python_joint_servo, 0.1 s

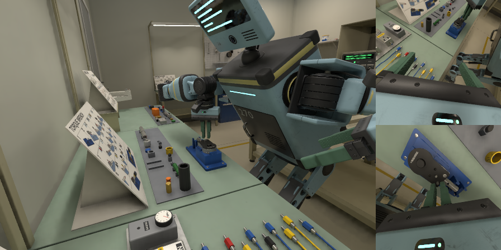R joints 118 20 -81 132 -88 99 59, 315 -48 92, 0 -1 -100, 79 -61 1, 11. L joints 135 127 -88 128 140 -78 -64, 274 405 194, 34 -75 -58, -91 -41 0, 110. Torso joints 328. Base. Camera 631 651 368, -31 -91 -28, -94 34 -6
right.servo_j([2.054, 0.354, -1.418, 2.309, -1.542, 1.723, 1.035])
right.gripper.move(0.011)
left.servo_j([2.351, 2.213, -1.538, 2.232, 2.449, -1.366, -1.115])
left.gripper.move(0.110)
torso.move(0.328)
base.move(0.000, 0.000, 0.000)

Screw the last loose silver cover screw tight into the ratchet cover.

right.servo_j([2.055, 0.359, -1.415, 2.310, -1.542, 1.724, 0.670])
left.servo_j([2.352, 2.213, -1.535, 2.232, 2.452, -1.368, -1.113])
